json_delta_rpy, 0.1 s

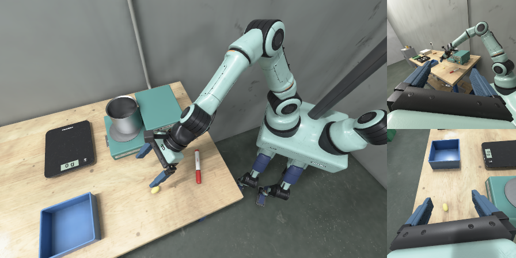R 431 -533 126, 55 -45 -70, -59 -80 5, 94. L 299 107 366, -2 -100 -7, -93 4 -37, 94. Camera 578 -342 663, -53 -18 -83, -38 93 4

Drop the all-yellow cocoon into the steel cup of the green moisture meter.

{"right": {"position": {"x": 0.6, "y": 9.5, "z": -7.3}, "rotation": {"roll": 1.4, "pitch": 1.5, "yaw": -0.3}}}
